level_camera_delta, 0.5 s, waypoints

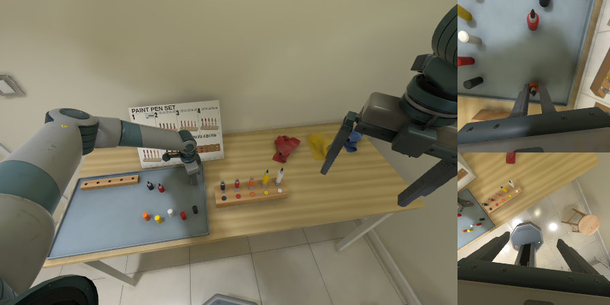R 259 326 215, 0 100 -1, 86 0 -51, 128. L -165 789 527, 0 100 0, -40 0 91, 23. Base. Camera 815, 0 75 67, 100 0 0

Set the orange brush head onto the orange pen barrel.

R500500500500500500500 L505479498500486500477 B500500500
